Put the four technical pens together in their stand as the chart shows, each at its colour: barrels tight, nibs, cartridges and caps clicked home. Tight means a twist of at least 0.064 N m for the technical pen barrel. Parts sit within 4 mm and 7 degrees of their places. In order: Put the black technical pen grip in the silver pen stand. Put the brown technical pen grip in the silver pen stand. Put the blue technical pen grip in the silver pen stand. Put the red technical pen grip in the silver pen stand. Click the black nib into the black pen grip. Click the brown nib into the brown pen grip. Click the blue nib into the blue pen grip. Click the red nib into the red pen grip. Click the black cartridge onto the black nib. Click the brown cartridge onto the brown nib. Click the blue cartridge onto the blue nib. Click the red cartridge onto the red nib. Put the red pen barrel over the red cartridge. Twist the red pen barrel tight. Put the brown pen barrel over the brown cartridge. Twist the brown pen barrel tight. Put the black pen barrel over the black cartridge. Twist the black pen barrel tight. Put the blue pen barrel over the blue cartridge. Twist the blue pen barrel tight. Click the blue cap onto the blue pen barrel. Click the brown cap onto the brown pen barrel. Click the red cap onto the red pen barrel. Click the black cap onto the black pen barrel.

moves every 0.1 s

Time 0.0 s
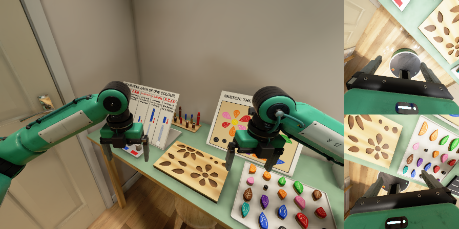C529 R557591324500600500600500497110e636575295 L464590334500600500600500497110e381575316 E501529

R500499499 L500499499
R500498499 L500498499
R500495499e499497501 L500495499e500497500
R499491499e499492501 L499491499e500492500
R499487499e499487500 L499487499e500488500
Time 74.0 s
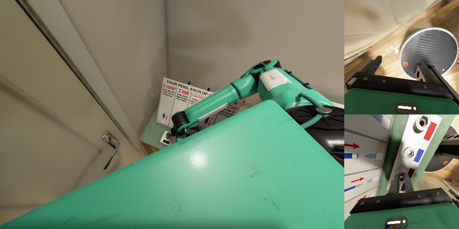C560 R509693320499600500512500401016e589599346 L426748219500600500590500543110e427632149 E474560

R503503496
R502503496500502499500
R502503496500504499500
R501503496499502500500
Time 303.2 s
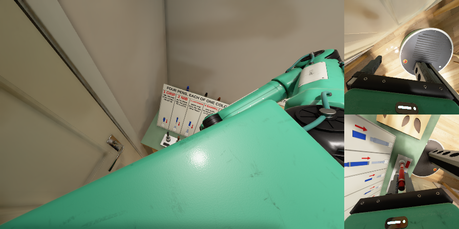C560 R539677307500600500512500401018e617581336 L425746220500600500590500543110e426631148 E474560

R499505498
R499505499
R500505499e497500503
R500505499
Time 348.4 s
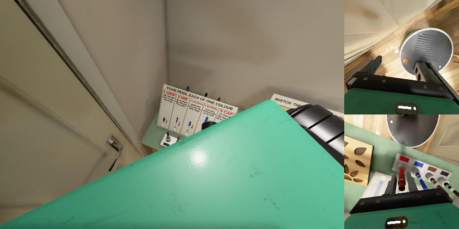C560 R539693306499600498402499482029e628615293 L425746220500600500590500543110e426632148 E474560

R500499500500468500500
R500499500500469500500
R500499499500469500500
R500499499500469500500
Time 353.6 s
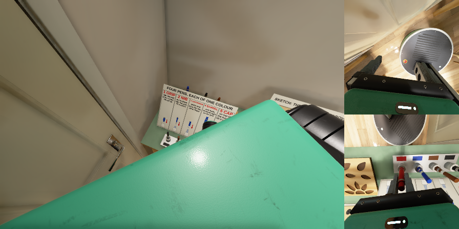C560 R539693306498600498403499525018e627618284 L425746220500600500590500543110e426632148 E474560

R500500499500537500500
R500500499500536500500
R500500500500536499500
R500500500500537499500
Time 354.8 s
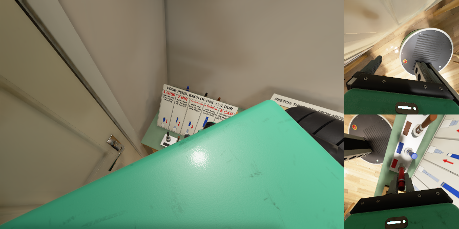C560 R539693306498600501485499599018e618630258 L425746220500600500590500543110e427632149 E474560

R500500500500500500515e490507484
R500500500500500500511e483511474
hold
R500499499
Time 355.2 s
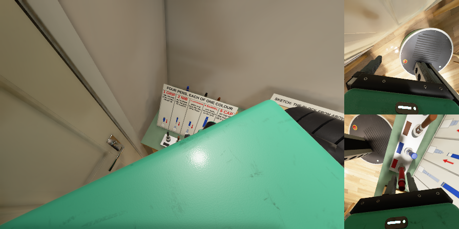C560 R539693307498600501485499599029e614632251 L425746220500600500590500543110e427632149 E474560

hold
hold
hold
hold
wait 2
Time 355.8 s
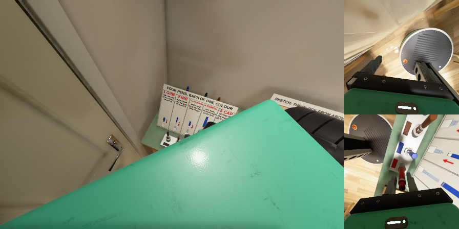C560 R539693306498600501485499599029e614632251 L425746220500600500590500543110e427631149 E474560

hold
R500499500500494499500
R500499501499486498500
R500499501499474499500
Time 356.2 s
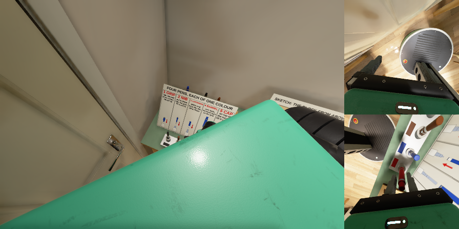C560 R539692307500600500472500596029e615632255 L425746220500600500590500543110e427631149 E474560

R501500500500463500500
R501500500500454500500
R500499500500449500500
R500499500500448501500
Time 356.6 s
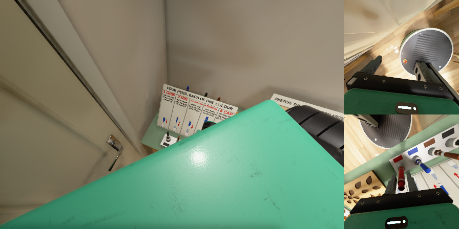C560 R539692307500600500417500556029e623626270 L425746220500600500590500543110e426632148 E474560

R500499499500447501500
R500500499500447500500
R500500500500447500500
R500499500500448500500
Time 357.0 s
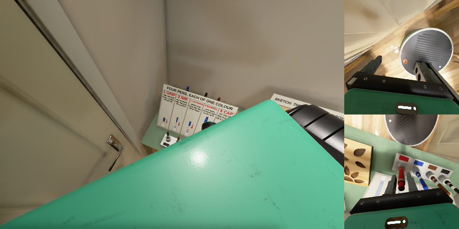C560 R539693307500600500401500483029e627618286 L425746220500600500590500543110e426631148 E474560

R500499500500447500500
R500500499500447501500
R500500499499447501500
R500499500500447500500
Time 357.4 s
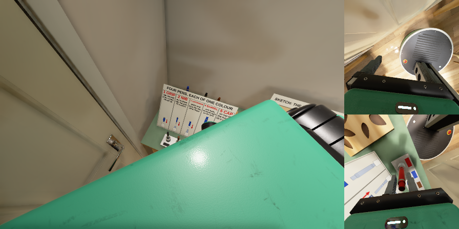C560 R539693307500600499442499419029e628612298 L425746220500600500590500543110e426631148 E474560

R499499500500448500500
R499499499500447500500
R500499500500447500500
R500499500500447500500
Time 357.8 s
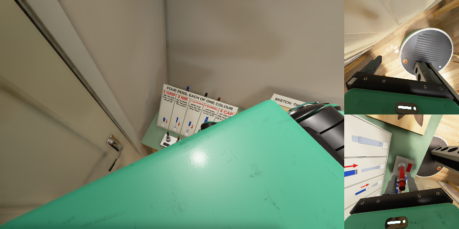C560 R539692307500600500515500401029e627608306 L425746220500600500590500543110e426631148 E474560

R499500499500447500500
R500500499500448500500
R500499499500447500500
R500499499500447500500
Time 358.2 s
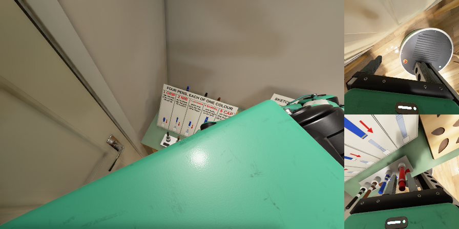C560 R539693307500600500580500440029e625605312 L425746220500600500590500543110e426631148 E474560

R500499499500447500500
R500499499499447500500
R500499499499448500500
R500500500500454500500
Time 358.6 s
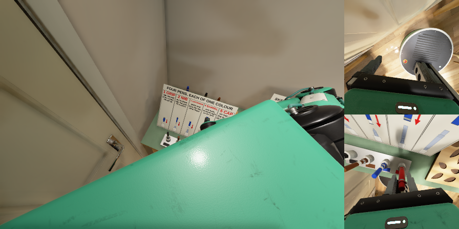C560 R539692307500600500599500511029e624601317 L425746220500600500590500543110e426631148 E474560

R500500499500461500500
R500499499500471500500
R500499499500481500500
R500499499500490500500
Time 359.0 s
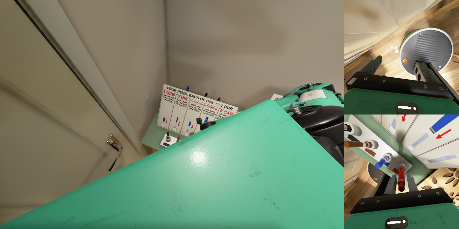C560 R539692307500600500588500547029e623600320 L425746220500600500590500543110e426631148 E474560

hold
hold
hold
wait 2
R499499498500500500472
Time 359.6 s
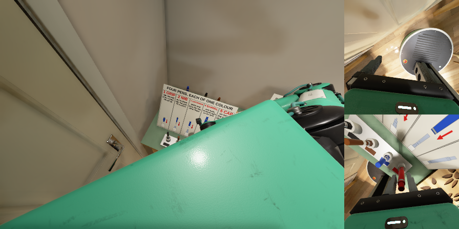C560 R539692307500600500588500548029e622600320 L425746220500600500590500543110e426631148 E474560

hold
hold
hold
R500499499500502500500
R500499499500512500500
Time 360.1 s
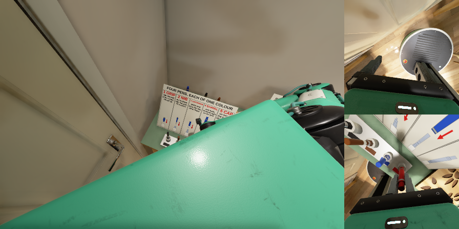C560 R539692306500600500588500547018e622600320 L425746220500600500590500543110e426631148 E474560

R500500499500523500500
R500500499500529500500
R500500499500530500500
R500500499500529500500
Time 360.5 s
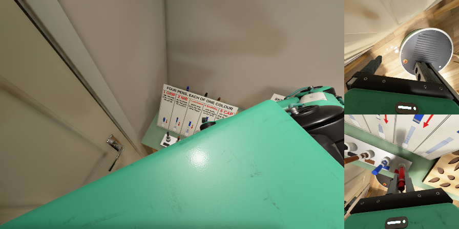C560 R539692307500600500599500516018e623601318 L425746220500600500590500543110e426631148 E474560

R500500499500530500500e502501496
R500500499500530500500
R500500499500530500500
R500499499500529500500
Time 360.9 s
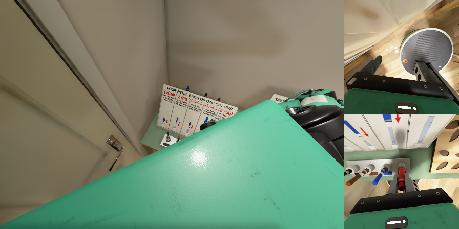C560 R539693307500600500595500468018e624603315 L425746220500600500590500543110e426632148 E474560

R500499499500530500500
R500500499500530500500
R500500499500530500500
R500499499500529500500
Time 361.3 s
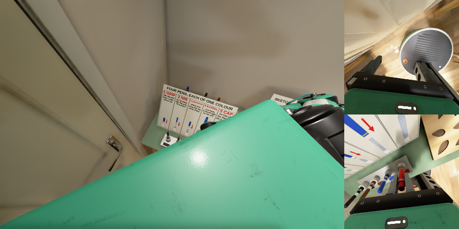C560 R539693307500600500572500431018e625605312 L425746220500600500590500543110e426632149 E474560

R500499499500529500500
R500499499500530500500
R500499499500530500500
R500499499500529500500
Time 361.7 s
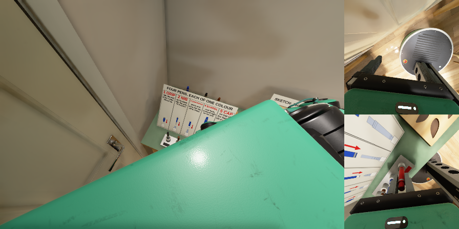C560 R539693307500600500541500409018e626606308 L425746220500600500590500543110e426632148 E474560

R500499499500529500500
R500499499500530500500
R500499499500530500500
R500499499500530500500
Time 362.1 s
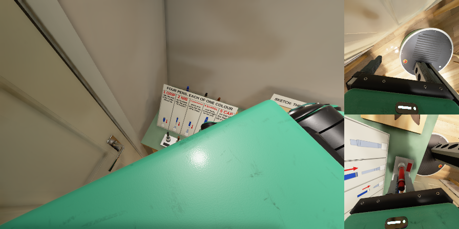C560 R539693307500600500494500400018e627608304 L425746220500600500590500543110e426632148 E474560

R500499499500530500500
R500499499500529500500
R500499499500529500500
R500499499500530500500
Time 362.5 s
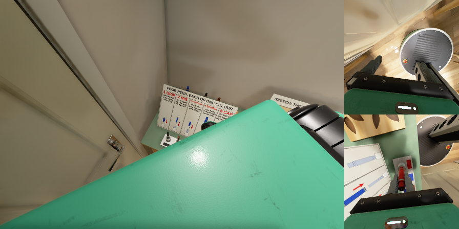C560 R539693307500600500452499412018e627611300 L425746220500600500590500543110e426632148 E474560

R500499499500530500500
R499500499500530500500e500506491
R499500499500530500500e500507490
R499500499500529500500
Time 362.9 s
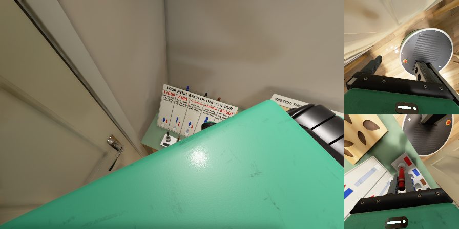C560 R539693307500600500423500437018e628613295 L425746220500600500590500543110e426632149 E474560

R499500499500529500500
R499499499500530500500
R500499499500530501500
R500499499500530501500
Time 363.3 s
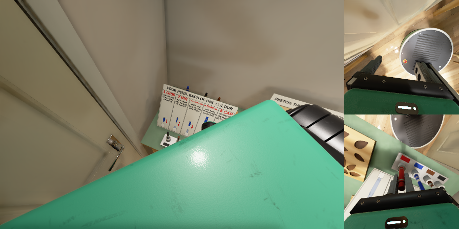C560 R539692306500600500402500481018e627616289 L425746220500600500590500543110e426631148 E474560

R500499499500529500500
R499499499499529500500
R499500500499529500500
R499500499500530500500
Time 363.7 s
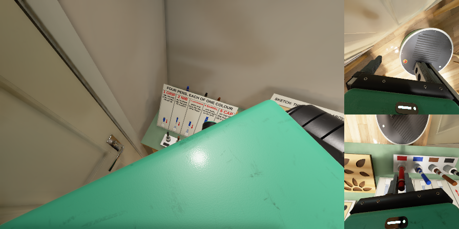C560 R539692306499600500403500523018e626620281 L425746220500600500590500543110e426631148 E474560

R499500499500530500500
R500500499500530500500
R500500499500528500500
R500500499500522500500
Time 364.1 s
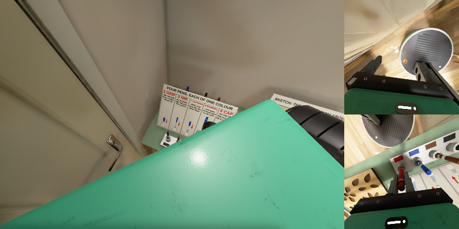C560 R539692306500600500421500562018e624625271 L425746220500600500590500543110e426631148 E474560

R500499500500492500500
hold
R500500500
hold
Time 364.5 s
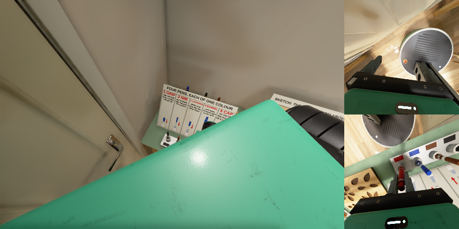C560 R539692306500600500417500556018e624624273 L425746220500600500590500543110e426632148 E474560

hold
hold
R500499499500502500500
R500499500500505500500
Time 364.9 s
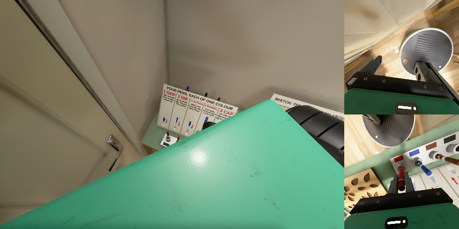C560 R539692306500600500418500557018e624624273 L425746220500600500590500543110e426631149 E474560

R500499500500506500500
R500500500500505500500
R500500499500505500500
R500499499500506500500
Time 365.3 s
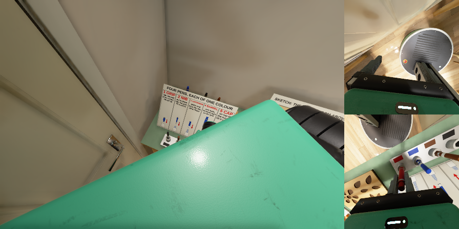C560 R539693306499600500423500563018e624625271 L425746220500600500590500543110e426631149 E474560

R500499500500506500500
R500499500500505500500
R500499500500505500500
R500499500500499500500
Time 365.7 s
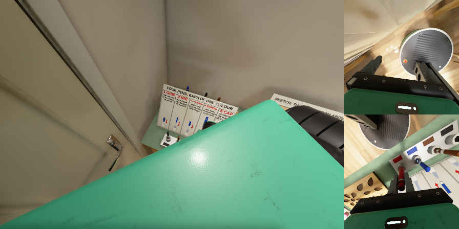C560 R539692306499600500428500569018e623626269 L425746220500600500590500543110e426632149 E474560

hold
R500500499500499500500
hold
hold
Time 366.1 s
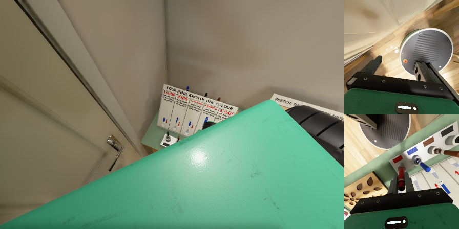C560 R539692306499600500426499567018e623626269 L425746220500600500590500543110e426632148 E474560

R500500500500500500515
R500500500500500500514
hold
R500499499
R500499499500499500500
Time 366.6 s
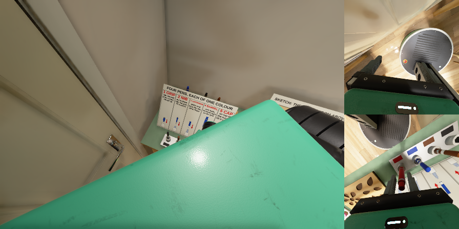C560 R539693306499600500426499567032e623626269 L425746220500600500590500543110e426632148 E474560

R500499499500491500500
R500499500500480500500
R500499501500467500500
R500500500500457500500
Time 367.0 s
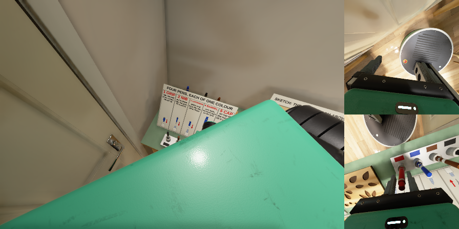C560 R539692307500600500411500545032e625623276 L425746220500600500590500543110e426631149 E474560

R500500500500451500500
R499500500500450500500
R499499500500450501500
R500499499500450500500
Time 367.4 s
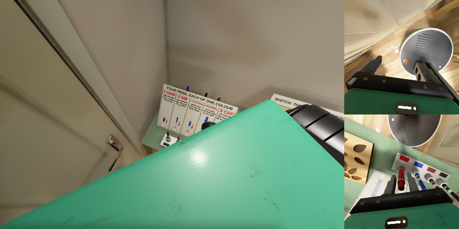C560 R539693307500600500403500475032e627616289 L425746220500600500590500543110e426631148 E474560

R500499499500450500500
R500499500500450500500
R500500500499450500500
R500500500499451500500
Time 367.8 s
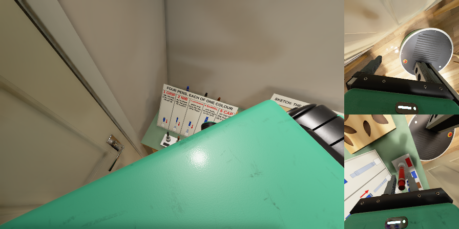C560 R539693307500600500445500417032e627611299 L425746220500600500590500543110e426631148 E474560

R500500499500457501500
R500499499500466501500
R500499499500480500500
hold
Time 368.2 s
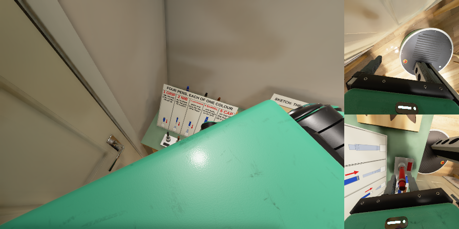C560 R539693307500600500490500401032e627608304 L425746220500600500590500543110e426631148 E474560

hold
hold
hold
R500498499
R501494499
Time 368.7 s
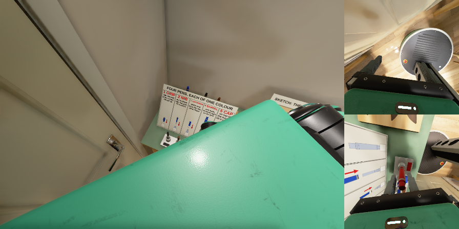C560 R539692307500600499492499400032e627608305 L425746220500600500590500543110e426631148 E474560

R501488499
R500479499
R500470500
R502460505500497500500
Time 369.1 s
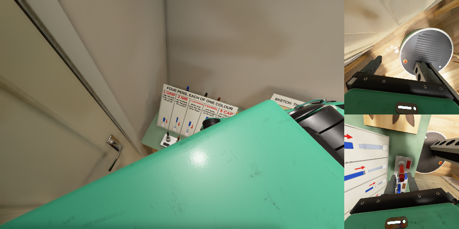C560 R539682307500600499492499400032e629605306 L425746220500600500590500543110e426631148 E474560

R505454512500494500500
R511455522500491500500
R515460531500487500500
R517466536500485500500
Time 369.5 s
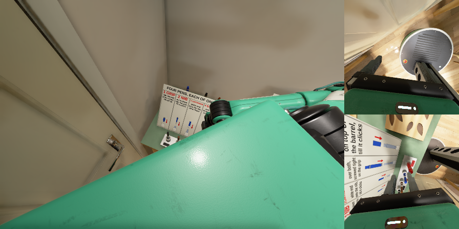C560 R544664317500600500508500400032e633590312 L425746220500600500590500543110e426631148 E474560

R518469537500484500500
R518471536500483500500
R518472536500482500500
R517475535500482500500
